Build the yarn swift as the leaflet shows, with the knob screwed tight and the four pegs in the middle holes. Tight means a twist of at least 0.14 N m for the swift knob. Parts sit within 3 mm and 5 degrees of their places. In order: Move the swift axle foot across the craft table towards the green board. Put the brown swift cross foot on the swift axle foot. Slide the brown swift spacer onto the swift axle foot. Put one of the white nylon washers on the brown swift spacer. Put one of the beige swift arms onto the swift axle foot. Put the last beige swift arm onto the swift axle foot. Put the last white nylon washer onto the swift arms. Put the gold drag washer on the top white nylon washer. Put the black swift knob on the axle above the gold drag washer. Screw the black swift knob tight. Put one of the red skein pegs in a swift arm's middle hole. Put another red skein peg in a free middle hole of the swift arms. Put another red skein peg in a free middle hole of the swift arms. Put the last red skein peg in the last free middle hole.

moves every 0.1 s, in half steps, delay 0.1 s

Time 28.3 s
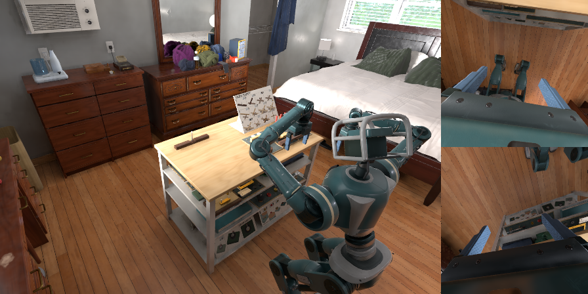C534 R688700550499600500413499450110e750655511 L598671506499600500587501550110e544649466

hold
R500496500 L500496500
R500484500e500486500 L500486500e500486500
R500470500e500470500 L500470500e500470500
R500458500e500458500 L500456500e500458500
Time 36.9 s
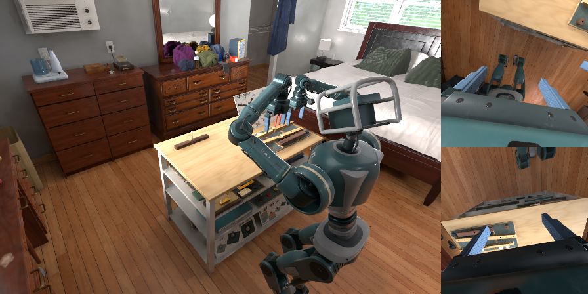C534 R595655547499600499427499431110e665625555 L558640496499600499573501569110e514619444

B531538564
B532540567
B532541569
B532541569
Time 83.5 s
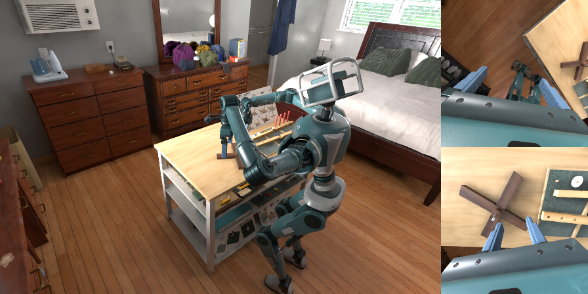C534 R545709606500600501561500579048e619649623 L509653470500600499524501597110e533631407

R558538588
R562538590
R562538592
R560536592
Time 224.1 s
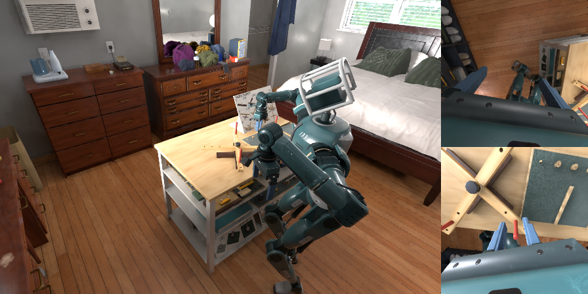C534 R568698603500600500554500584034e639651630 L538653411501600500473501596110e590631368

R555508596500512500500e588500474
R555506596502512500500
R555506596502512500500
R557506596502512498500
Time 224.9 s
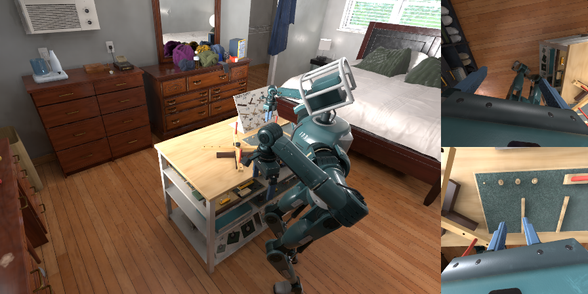C534 R592702644500600500568500573034e663650619 L538653411500600500473501596110e590631368

R557512598502512500500
R557512600502512500500e504504498
R559512600502510500500e494508504
R557512600500510500500e483502511
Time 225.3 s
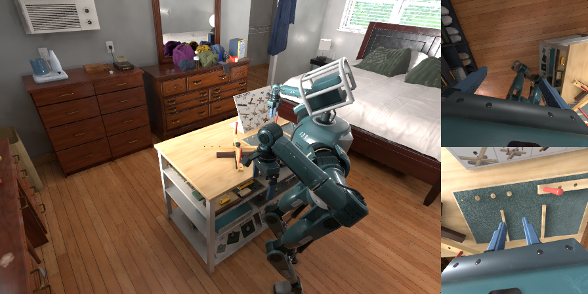C534 R604705665500600500574500567034e664650619 L538653411501600500473501596110e590631368

R555512600500512500500e475502516
R551514593502512500500e471508518
R537526566502508500500e477508514
R521536539502504498500
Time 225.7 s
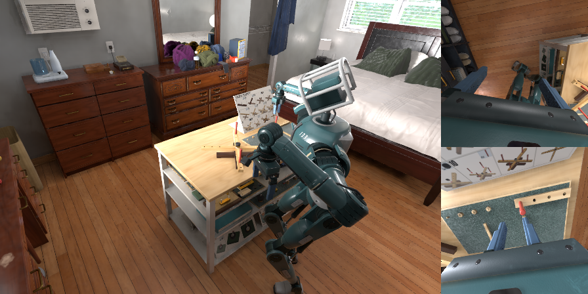C534 R615709683500600500579500561034e659651622 L538653411500600500473501596110e590631368

R507526516
R500510506
hold
R498500500
R498504498
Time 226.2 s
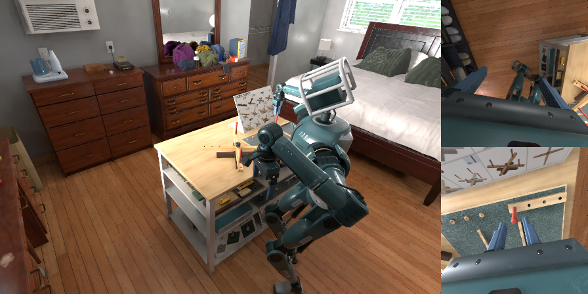C534 R616712685501600500579499561034e657652623 L538653411501600500473501596110e590631368

R500528498
R502552498
R504566500
R504566502
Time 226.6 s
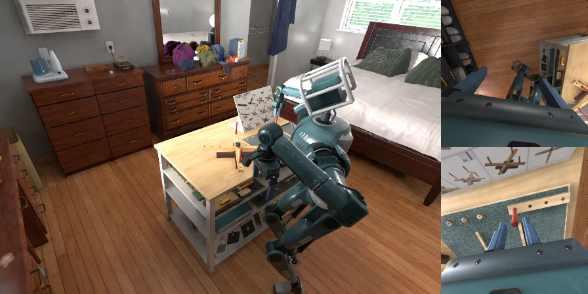C534 R616719685501600500579499561034e657652623 L538653411501600500473501596110e590631368

R502560502
R500548502
R498530500e494514502
R498514500e498508500
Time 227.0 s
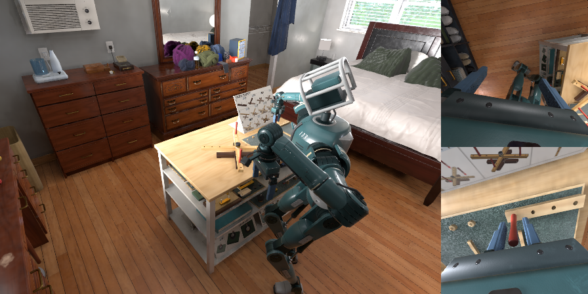C534 R616731686501600500579499561034e654654624 L538653411501600500473501596110e590631368

hold
R500502500
hold
R500500500500500500466
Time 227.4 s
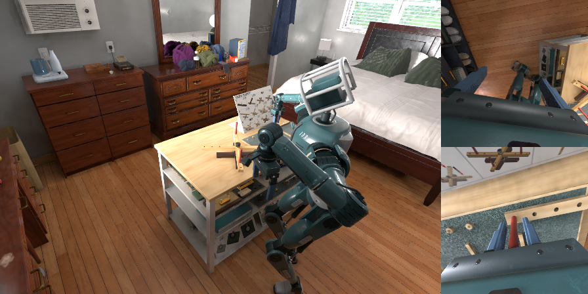C534 R616732685501600500579499561034e654655624 L538653411500600499473501596110e590631368

hold
hold
hold
hold
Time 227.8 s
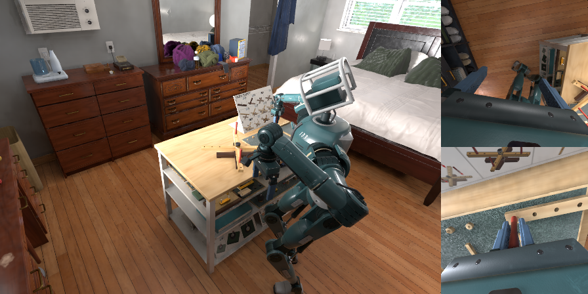C534 R616732685501600500579499561016e654655624 L538653411501600500473501596110e590631368

hold
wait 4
R502500502
R504500502
hold
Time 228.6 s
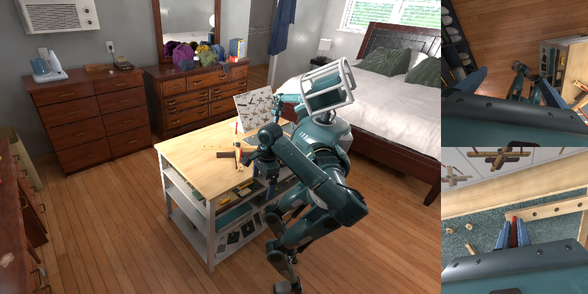C534 R616732685500600500579500561013e654655624 L538653411501600499473501596110e590631368

hold
R502460498
R497420492
R482404477e525484486
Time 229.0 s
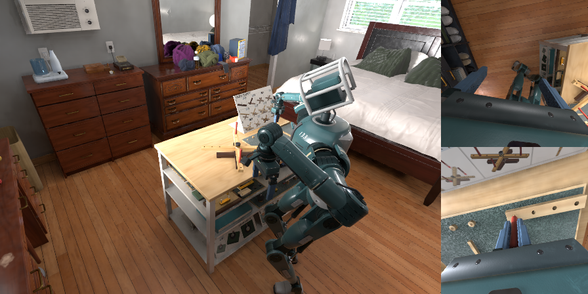C534 R616724685501600500579499561013e657653623 L538653411501600499473501596110e590631368

R463414462e519490489
R442442442e512490493
R427472425e504492498
R422492415e500498500
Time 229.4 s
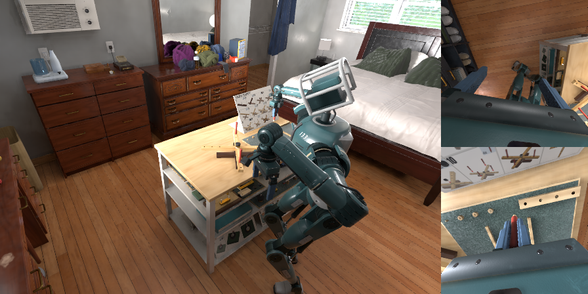C534 R605712674501600501579499561013e660651621 L538653411501600499473501596110e590631368

R426498413e496502502
R428498417
R426494421
R426494419
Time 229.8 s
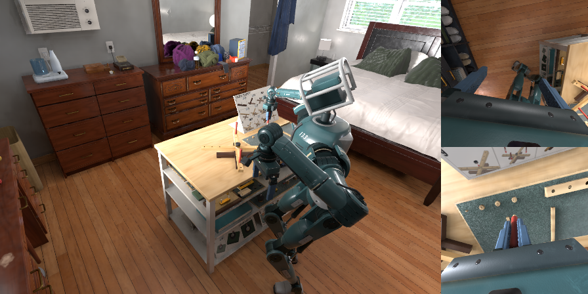C534 R590711656501600501579499561013e658651623 L538653411501600499473501596110e590631368

R426496415
R426496415
R424496417
R418496421
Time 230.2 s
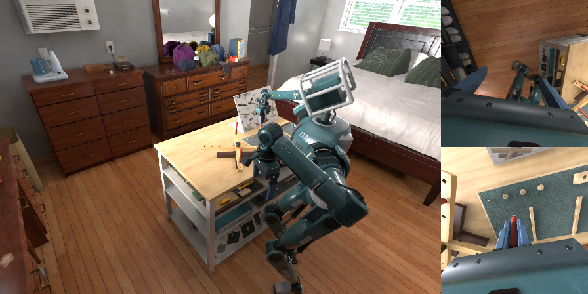C534 R574710638501600501579499561013e649650627 L538653411500600499473501596110e590631368

R413494426
R411494430
R409492436
R408494440
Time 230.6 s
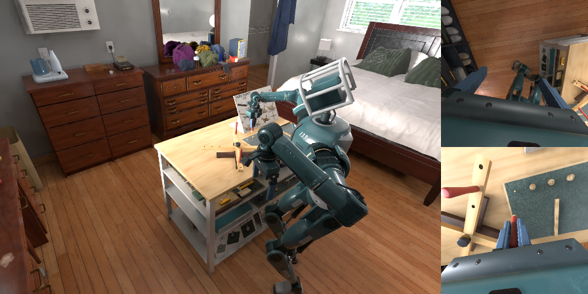C534 R556708623501600500579499561013e631653631 L538653411500600499473501596110e590631368

R406496444
R402496445e394504497
R398496445500500502500e389498490
R398494447
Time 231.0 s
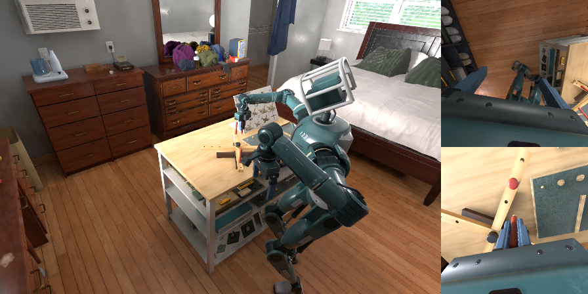C534 R535707612501600500579499561013e608654630 L538653411500600499473501596110e590631368

R400492447
R400494447
R398498447
R398500449
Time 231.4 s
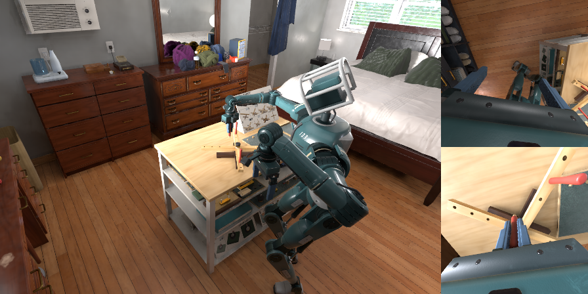C534 R514707600501600500579499561013e586655623 L538653411500600499473501596110e590631368

R400500451
R409502454
R419506457
R444524472
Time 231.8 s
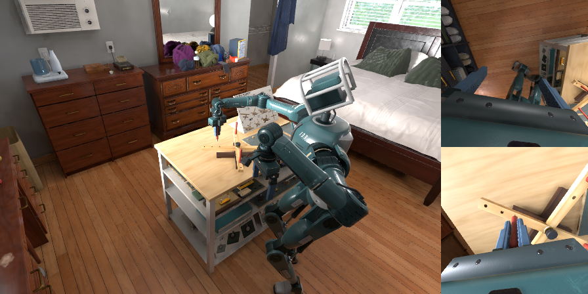C534 R494707590501600500579499561013e567655609 L538653411500600499473501596110e590631368

R469538486
R490532499
hold
R500502500
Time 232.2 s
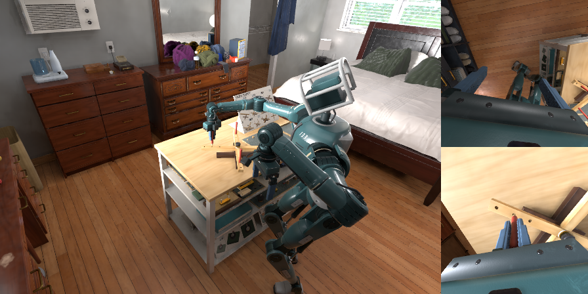C534 R490713588500600500579499561013e564657606 L538653411500600499473501596110e590631368

hold
hold
R500504500
R500510498
R500510498
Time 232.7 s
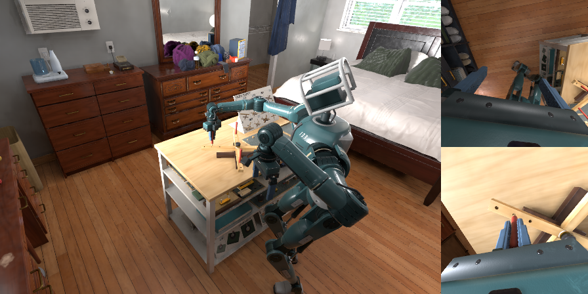C534 R490713588500600500579500561013e564658606 L538653411501600499473501596110e590631368

R500508500
R500506500500506500500
R500506500500512500500
R500504498500524500500
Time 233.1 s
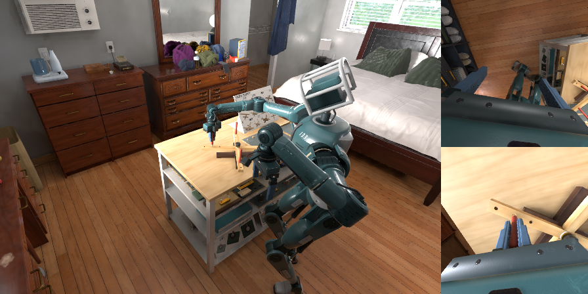C534 R490715588500600500581499558013e564658605 L538653411501600499473501596110e590631368

R500504500500532500500
R500502500500536500500
R500502502500538500500
R500502502500538500500
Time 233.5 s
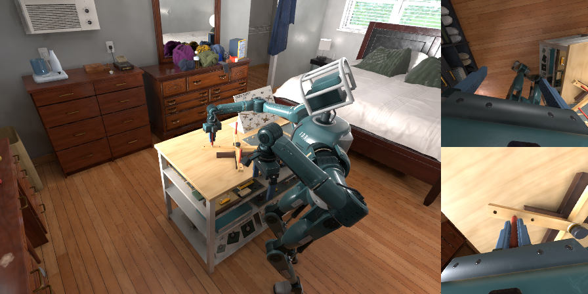C534 R490716588500600500592500538013e564659605 L538653411501600499473501596110e590631368

R500504500500538500500
R500508498500532500500
R500512498500524500500
R500508500500512500500
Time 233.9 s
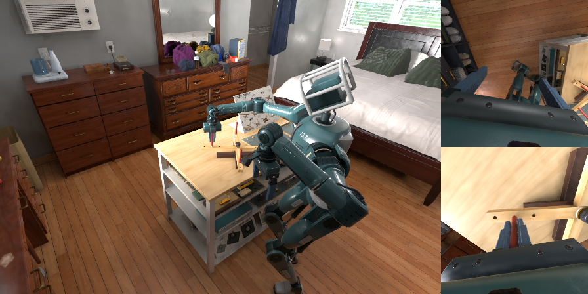C534 R490717588500600500599500514013e564660605 L538653411501600499473501596110e590631368

hold
hold
R502506502
R502512504500500500515
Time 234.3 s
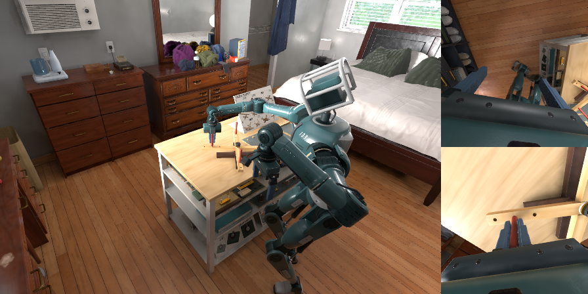C534 R491718588500600500599500511013e564660605 L538653411501600499473501596110e590631368

R500510504500500500514
hold
hold
R500496500
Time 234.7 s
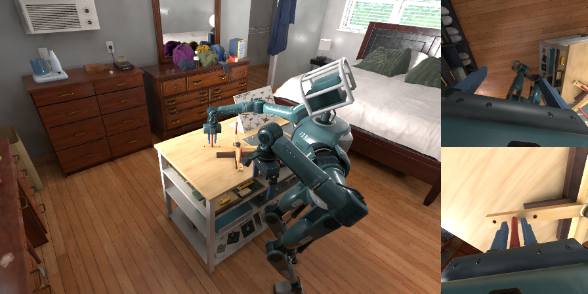C534 R491719589500600500599500510027e564661605 L538653411501600499473501596110e590631368

R500468502e498480502
R500436504e498462504
R500414502e502458504
R502408498
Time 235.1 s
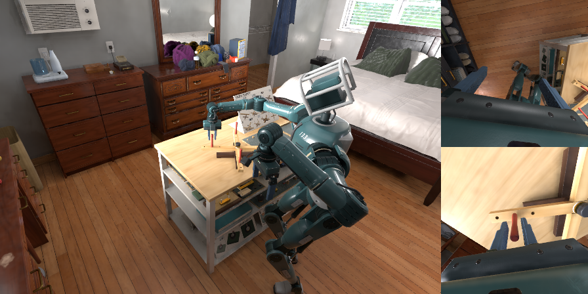C534 R491708589500600500599500510027e564655606 L538653411501600499473501596110e590631368

R509408491
R521414487
R533424482
R540434475
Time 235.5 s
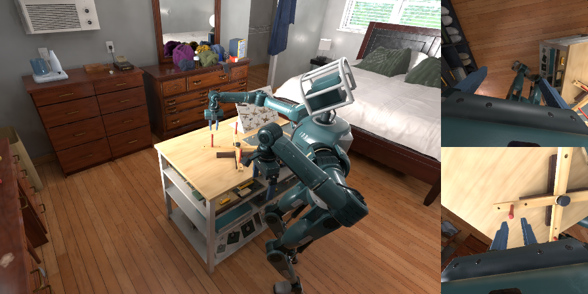C534 R495690587500600500599500511027e566647608 L538653411501600499473501596110e590631368

R538448473
R528458476
R515478485
R506494494
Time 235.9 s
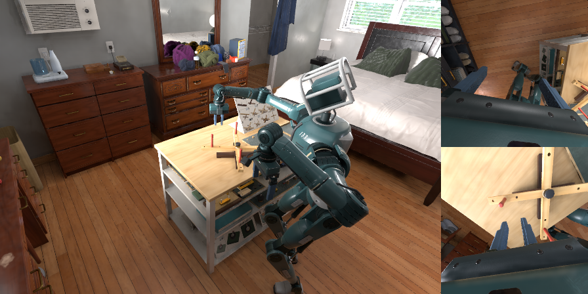C534 R501681582500600500599500510027e569644610 L538653411501600500473501596110e590631368

hold
R500500500
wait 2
R498500500
hold
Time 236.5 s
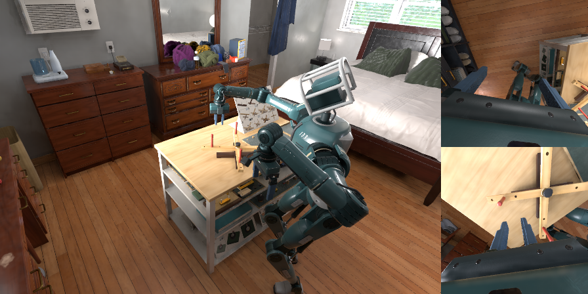C534 R501681582500600500599500510027e569644610 L538653411501600499473501596110e590631368

hold
hold
hold
hold
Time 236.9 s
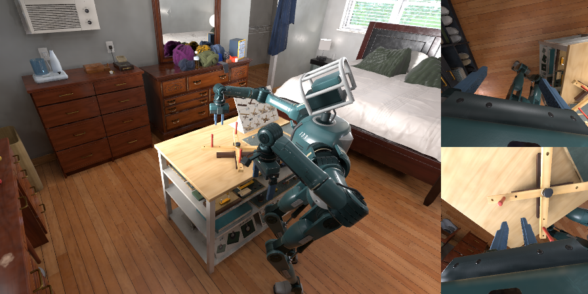C534 R501681582500600500599500511027e568644610 L538653411501600499473501596110e590631368

hold
hold
hold
hold
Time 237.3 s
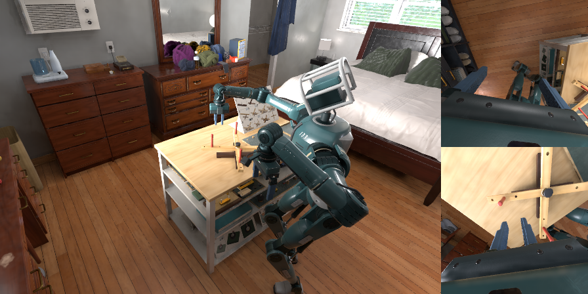C534 R501681582500600500599500511027e568644610 L538653411501600499473501596110e590631368

done
